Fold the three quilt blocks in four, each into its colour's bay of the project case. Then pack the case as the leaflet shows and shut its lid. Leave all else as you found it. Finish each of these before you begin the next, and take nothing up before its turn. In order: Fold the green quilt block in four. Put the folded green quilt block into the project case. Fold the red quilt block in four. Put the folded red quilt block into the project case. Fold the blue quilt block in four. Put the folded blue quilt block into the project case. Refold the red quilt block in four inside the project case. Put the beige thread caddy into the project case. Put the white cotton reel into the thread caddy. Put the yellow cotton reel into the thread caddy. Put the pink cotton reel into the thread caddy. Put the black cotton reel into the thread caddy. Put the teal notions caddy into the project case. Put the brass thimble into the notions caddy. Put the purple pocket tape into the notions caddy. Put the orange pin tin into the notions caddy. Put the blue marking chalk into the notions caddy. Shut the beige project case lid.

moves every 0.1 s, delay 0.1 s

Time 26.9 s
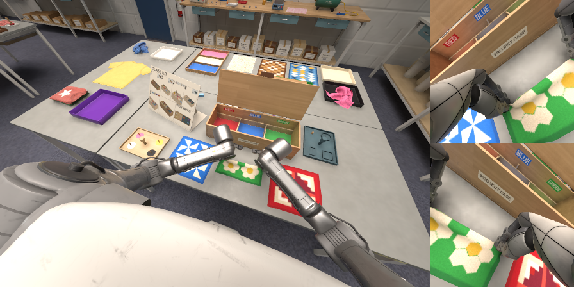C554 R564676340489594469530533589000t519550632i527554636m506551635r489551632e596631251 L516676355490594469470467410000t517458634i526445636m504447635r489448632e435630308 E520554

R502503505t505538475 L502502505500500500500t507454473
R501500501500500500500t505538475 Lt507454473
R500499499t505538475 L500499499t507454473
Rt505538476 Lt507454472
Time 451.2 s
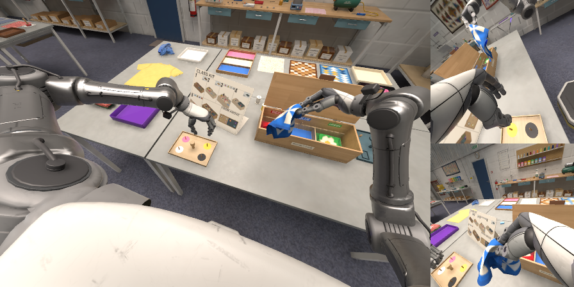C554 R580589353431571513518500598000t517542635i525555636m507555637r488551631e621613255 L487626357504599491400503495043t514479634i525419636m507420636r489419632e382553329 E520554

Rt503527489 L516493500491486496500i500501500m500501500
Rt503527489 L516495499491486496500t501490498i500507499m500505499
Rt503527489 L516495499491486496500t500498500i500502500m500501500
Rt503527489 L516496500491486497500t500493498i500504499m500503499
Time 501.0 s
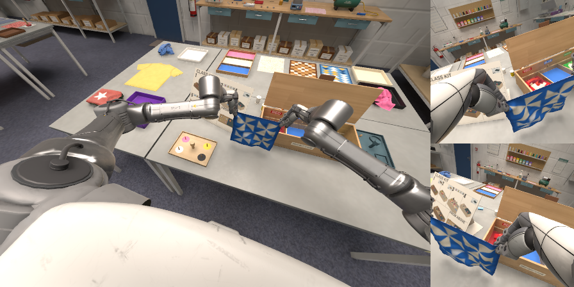C554 R578620365469594515534496594000t518545635i528553635m507554637r488551632e634592260 L526620384534594492466504406000t517458635i519447635m506451634r489448632e415588340 E520554

Rt503525489 L499498500t503473489
Rt503525489 Lt503473489
R501500500t503525489 Lt503473489
Rt503525489 Lt503473489
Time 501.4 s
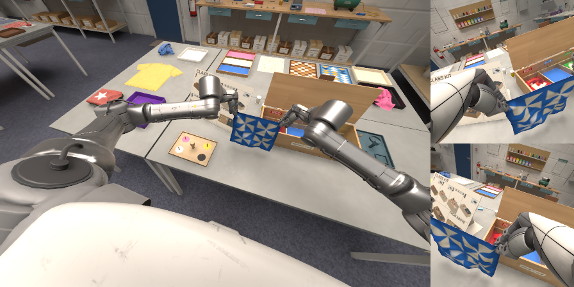C554 R578620365469594516534495594000t518545635i528553635m507554637r488551632e635592260 L526620384533594493466505406000t517458635i519447635m506451634r489448632e415588340 E520554

Rt503525489 Lt503473489
Rt503525489 Lt503473488
R501503498501500499500t503525489 L498502498501500499500t503473488
R500507497502500499500t503525489 L498506497502500499500t503473489e498504498
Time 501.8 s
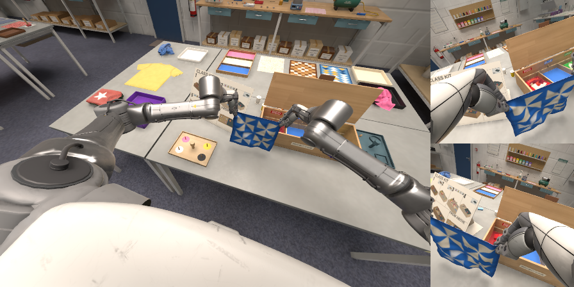C554 R578620365469594516534496594000t518545635i528553635m507554637r488551632e634592260 L526620384533594493466505406000t517458635i519447635m506451634r489448632e415588340 E520554

R499511495503501499500t503525489 L498510496503500499500t503472489
R498513494504501499500t503525489 L498511495503500499500t503472489
R498512492504500499500t503525489 L497511492503500499500t503472489
R497512490503500500500t503525489e498509490 L496510490503500499500t503473488
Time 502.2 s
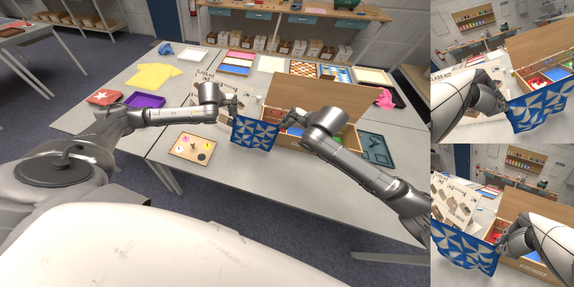C554 R578623364471594519534491594000t518545635i528553635m507554637r488551632e634596257 L526624383535594496466509406000t517458635i519447635m506451634r489448632e414591338 E520554

R496511489502500500500t503525489 L495509489502500499500t503473488
R496510487502500499500t503525489 L494509488502500499500t503473488
R496509486502500499500t503525489 L494508488t503472489
R496509487502500500500t503525489 L495508488501500499500t503472489
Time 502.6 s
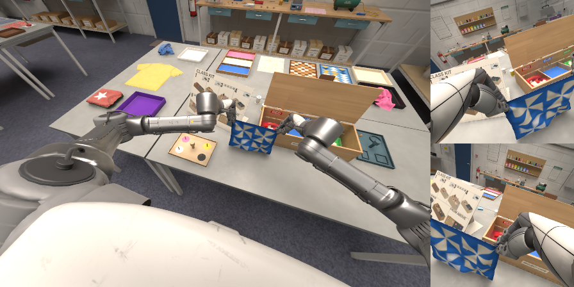C554 R576628360472593522534488593000t518545635i528553635m507554637r488551632e633600253 L524628379536593499466512407000t517458635i519447635m506451634r489448632e411596334 E520554

R496509488501500500500t503525489 L496508488t503472489
R496510488t503525489 L496509489501500500500t503473488
R496510488t503525489 L496509489t503473488
R495510489500500499500t503525489 L496509489t503473488
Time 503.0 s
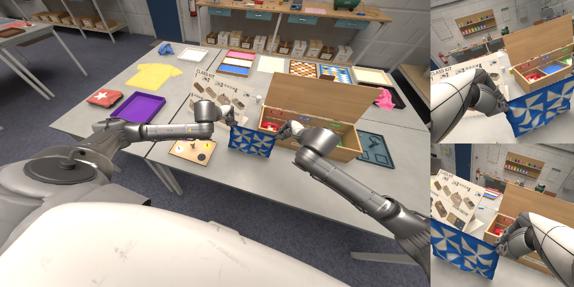C554 R575632355472593524534486593000t518545635i528553635m507554637r488551632e632604248 L523632374536593501467514407000t517458635i519447635m506451634r489448632e409599331 E520554

R495510489t503525489 L495509488500500501500t503472489
R495510488t503525489 L495509488t503472489
R496509488t503525489 L496509489t503472489e497504495
R497509488t503525489 L496510489t503472488e497504495
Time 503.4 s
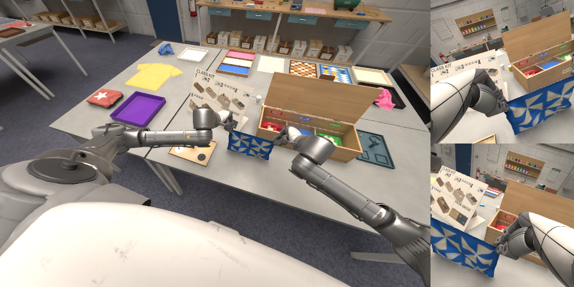C554 R573637351473593523534486593000t518545635i528553635m507554637r488551632e631607244 L521636369535594501467514407000t517458635i519447635m506451634r489448632e408603327 E520554

R497509489499500499500t503525489 L496510489500500501500t503473488
R496510489t503525489e499502496 L496509489499500501500t503473488
R496510489499500500500t503525489 L495509489499500501500t503473489
R497509489499500500500t503525489 L495510489499500501500t503472489
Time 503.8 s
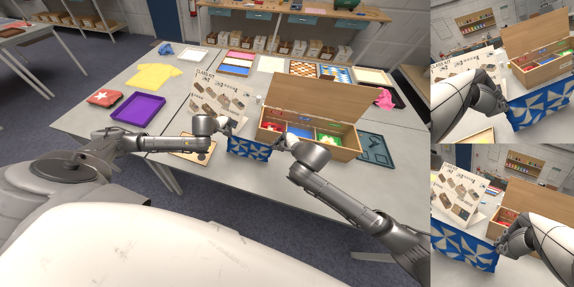C554 R571641346474594523534487593000t518545635i528553635m507554637r488551632e630609241 L520641365534594501467513407000t517458635i519447635m506451634r489448632e406605325 E520554

R496509488498500500500t503525489 L496510489499500501500t503472489
R496509488t503525489 L496509489499500501500t503472489
R497509489498500500500t503525489 L496509489499500501500t503473488
R497509489t503525489 L496509489499500501500t503473488
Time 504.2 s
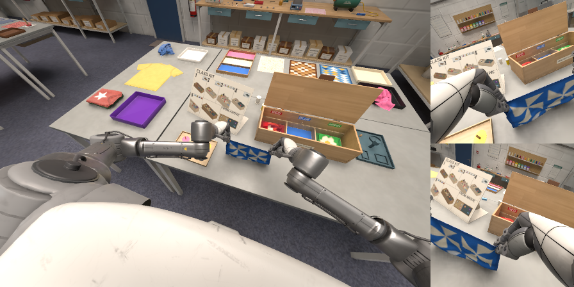C554 R570645342474594521534489593000t518545635i528553635m507554637r488551632e629612238 L518646361533594499467511406000t517458635i519447635m506451634r489448632e405607322 E520554

R496509489498500500500t503525489 L496509489498500501500t503473488
R496509489498500500500t503525489 L496509488498500502500t503472489
R496508489498500500500t503525489 L496508489498500502500t503472489
R496509488497500500500t503525489 L496508489498500501500t503472489
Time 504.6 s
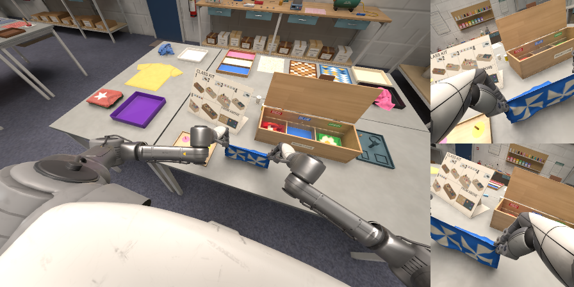C554 R568650338474595518534491594000t518545635i528553635m507554637r488551632e628614235 L516650356531595497467508406000t517458635i519447635m506451634r489448632e404609319 E520554

R496508490t503525489 L496507491498500501500t503473488
R497505492499500500500t503525489 L497506492t503473488
R498502495499500500500t503525489 L498503495t503473489
Rt503525489 Lt503473489e500497503
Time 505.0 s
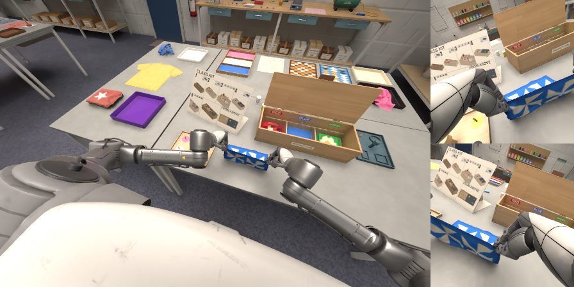C554 R567653334474595515534494594000t518545635i528553635m507554637r488551632e627615233 L515653352529595495467505406000t517458635i519447635m506451634r489448632e404611317 E520554

R500500499t503525489 Lt503473489
Rt503525489 Lt503473489
Rt503525489 Lt503473489
Rt503525489 Lt503473489
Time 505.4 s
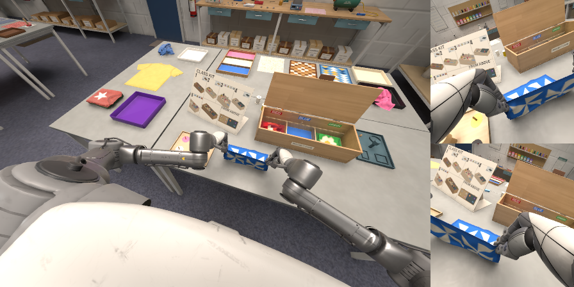C554 R566654333474596515534495594000t518545635i528553635m507554637r488551632e627615233 L515654352529595495466505406000t517458635i519447635m506451634r489448632e403610317 E520554

Rt503525489 Lt503473489
Rt503525489 Lt503473489
Rt503525489 Lt503473489
Rt503525489 Lt503473489
Rt503525489 Lt503473489
Rt503525489 Lt503473489
Rt503525489 Lt503473489
Rt503525489 Lt503473489
Rt503525489 Lt503473489
Rt503525489 Lt503473489
Rt503525489 Lt503473489
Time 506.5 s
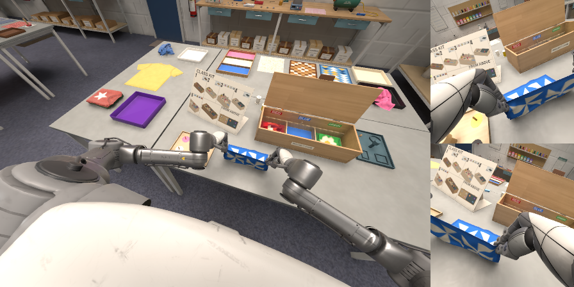C554 R566654333474596515534495594000t518545635i528553635m507554637r488551632e627615233 L515654352529595495466505406000t517458635i519447635m506451634r489448632e403610318 E520554

Rt503525489 Lt503473489
Rt503525489 Lt503473489
Rt503525489 Lt503473489
Rt503525489 Lt503473489
Rt503525489 Lt503473489
Rt503525489 Lt503473489
Rt503525489 Lt503473489
Rt503525489 Lt503473489
Rt503525489 Lt503473489
Rt503525489 Lt503473489
Rt503525489 Lt503473489
Rt503525489 Lt503473489
Rt503525489 Lt503473489
Rt503525489 Lt503473489
Rt503525489 Lt503473489
Rt503525489 Lt503473489
Rt503525489 Lt503473489
Rt503525489 Lt503473489
Rt503525489 Lt503473489
Rt503525489 Lt503473489
Rt503525489 Lt503473489
Rt503525489 Lt503473489
Rt503525489 Lt503473489
Rt503525489 Lt503473489
Rt503525489 Lt503473489
Rt503525489 Lt503473489
Rt503525489 Lt503473489
Rt503525489 Lt503473489
Rt503525489 Lt503473489
Rt503525489 Lt503473489
Rt503525489 Lt503473489
Rt503525489 Lt503473489
Rt503525489 Lt503473489
Rt503525489 Lt503473489
Rt503525489 Lt503473489
Rt503525489 Lt503473489
Rt503525489 Lt503473489
Rt503525489 Lt503473489
Rt503525489 Lt503473489
Rt503525489 Lt503473489
Rt503525489 Lt503473489
Rt503525489 Lt503473489
Rt503525489 Lt503473489
Rt503525489 Lt503473489
Rt503525489 Lt503473489
Rt503525489 Lt503473489
Rt503525489 Lt503473489
Rt503525489 Lt503473489
Rt503525489 Lt503473489
Rt503525489 Lt503473489
R500499500t503525489 L500499500499500501500t503473489
R502499504498499501500t503525489e505493509 L501500502498500501500t503473489
R504500509496498502500t503525489 L502500505496499501500t503473489
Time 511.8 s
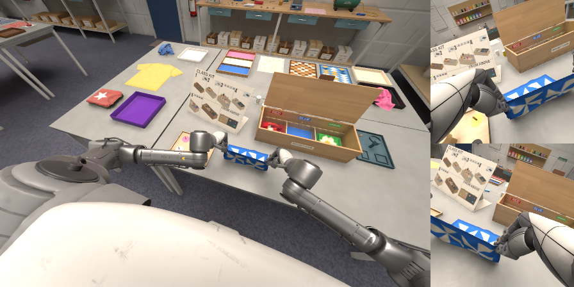C554 R566654333474596515534495594000t518545635i528553635m507554637r488551632e627615233 L515654352529596494466504406000t517458635i519447635m506451634r489448632e404610318 E520554

R505501513494498502500t503525489 L502502509494498502500t503473489
R506502515493498502500t503525489 L503502511493498503500t503473489
R506502515492498502500t503525489 L503503511493498503500t503473489
R505503514492499502500t503525489 L504503512493499503500t503473489
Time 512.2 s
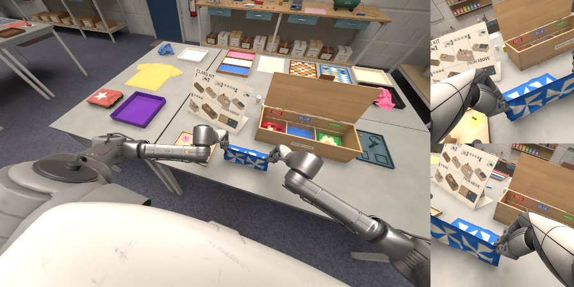C554 R568655338471596506532504595000t518545635i528553635m507554637r488551632e629611240 L516655355526596487469496405000t517458635i519447635m506451634r489448632e407608322 E520554

R505505514493499501500t503525489 L504505512494500504500t503473489
R505507513493499500500t503525489 L504506513494500504500t503473489
R504508512493500500500t503524489 L505508513494500504500t503473489
R504509512493500500500t503524490 L505509513494500503500t503473489
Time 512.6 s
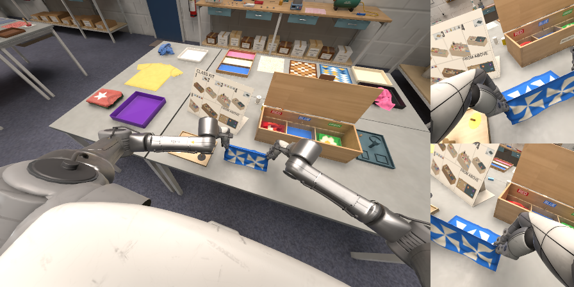C554 R570657344469595494530515594000t518545635i528553635m507554637r488551632e629607249 L518657360521595478470485406000t517457635i518447635m506451634r489448632e412605327 E520554

R505509512494500500500t503524490 L504509512495500503500t503473489
R504510511494500501500t503525490 L504509511495501503500t503473489
R504510510494500501500t503525490 L504510510495501503500t503473489
R504511510495499500500t503524490e495493518 L503511510496500503500t503473489
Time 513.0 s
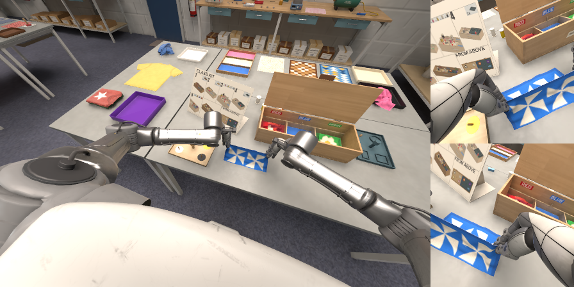C554 R572662349468594485530525592000t518545635i528553635m507554637r488551632e627605256 L520662366517594469470475408000t517457635i518446635m506451634r489448632e417604331 E520554

R504511510495499500500t503524489e494494518 L503511510496500503500t503473489
R503511510495500500500t503524489 L503512509495500503500t503473489
R503512509495500500500t503524490 L503512508496500504500t503473489
R503511508496499499500t503524490 L503512508497501504500t503473489
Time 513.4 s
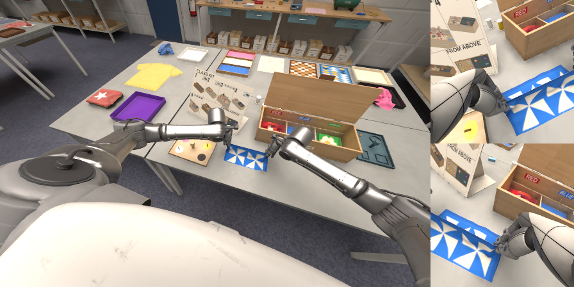C554 R573667353468592477529533590000t518545635i528553635m507554637r488551632e625603263 L521667370512592462471467410000t517457635i518446635m506451634r489448632e423603334 E520554

R503511507496499499500t503524490 L503512508498501503500t503473489
R503512508496499499500t503524490 L503512507498501502500t503473489e516498505
R502513508497499499500t503524490 L503512507498501503500t503473489e516498505
R503512506497500499500t503524490 L503511507498501503500t503473489e517499505
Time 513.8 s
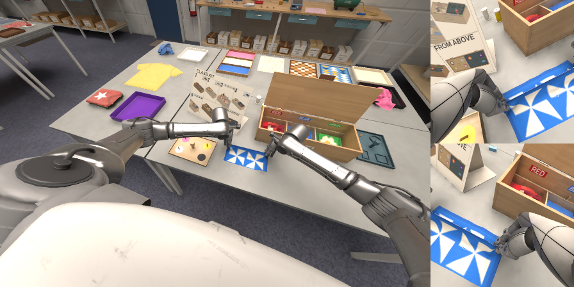C554 R575673357469590470528539588000t518545635i528553635m507554637r488551632e621603268 L522673373507590458472461412000t517457635i518446635m506451634r489448632e430602336 E520554

R502510505497500499500t503524490 L502510505498500502500t503473489e514500503
R502506503t503524490 L501506504499500501500t503473489
R500502501t503524490 Lt503473489
R500500499500500499500t503524490 Lt503473489
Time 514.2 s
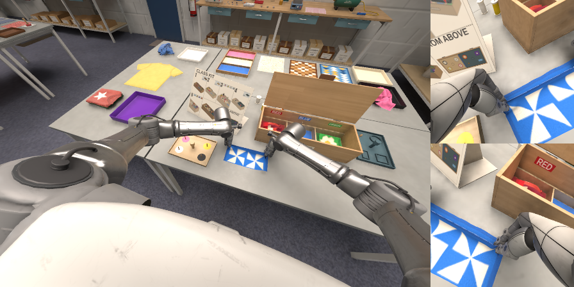C554 R576678359470589466528542586000t518545635i528553635m507554637r488551632e617603272 L523678376504589455472457414000t517457635i518446635m506451634r489448632e435602337 E520554

Rt503524490 Lt503473489
Rt503524490 Lt503473489
R500499499t503524490 Lt503473489
Rt503524490 Lt503473489
Rt503524490 Lt503473489
Rt503524490 Lt503473489
Rt503524490 Lt503473489
Rt503524490 Lt503473489
Rt503524490 Lt503473489
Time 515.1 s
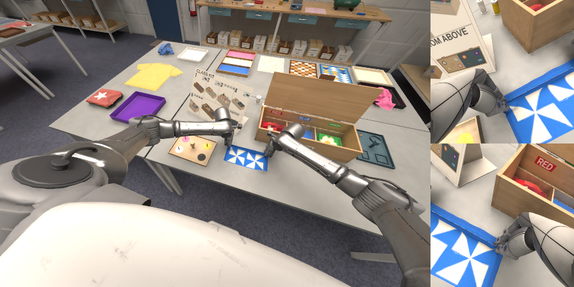C554 R576678359471589466528542586000t518545635i528553635m507554637r488551632e617603272 L523678376504589455472458414000t517457635i518446635m506451634r489448632e435602338 E520554

Rt503524490 Lt503473489
Rt503524490 Lt503473489
Rt503524490 Lt503473489
Rt502520492i495490496m499493496r500502500 Lt502478491i503512495m500502498r500498500
R500499499501500500500t500505497i497501500m499504498r500509500 L500499500501500500500t500492496i505502499m501491501r500491500
R500499500t498490499i498512500m499515500r500516500 Lt499508499i505488501m501482502r500484500
R500499500501500500500t498486500i498517500m500515500 L500499500501500500500t498513499i502484500m500486500r500487500
Rt497484500i499518499m500512500r500510500 L500499500501500499500t498515500i502483499m500486500r500490500
